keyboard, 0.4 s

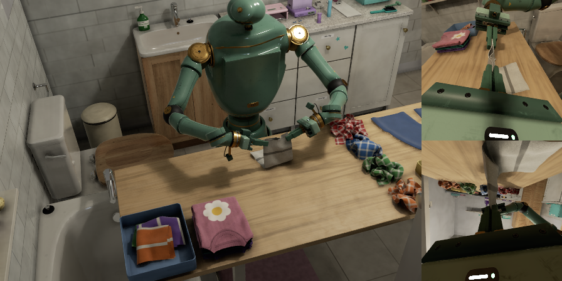R 142 1121 1395, 91 36 19, -31 32 90, 3. L 242 1122 1426, -90 31 -32, -20 35 91, 3. Base. Camera 1243, -4 62 79, 100 7 0

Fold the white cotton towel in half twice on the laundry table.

R> a6 f7 w10 k10 q3 j2 L> a6 f6 w15 k8 e2 l8
